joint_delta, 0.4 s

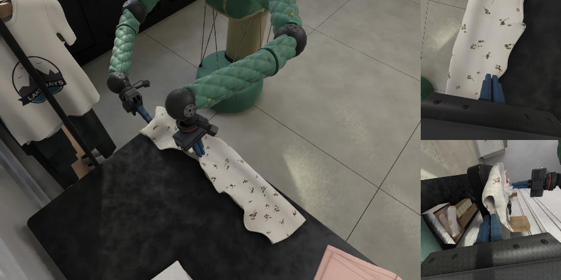R joints 70 -1 -68 51 127 -39 21, 975 354 830, 10 97 -22, 1 22 98, 3. L joints 93 45 -86 54 72 -100 -84, 975 627 900, -4 28 -96, 100 0 -5, 2. Torso joints 489. Camera 1302 956 1680, -41 -36 -84, -68 74 2

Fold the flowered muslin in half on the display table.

R501499498498499500501497 L499506502511502496505501
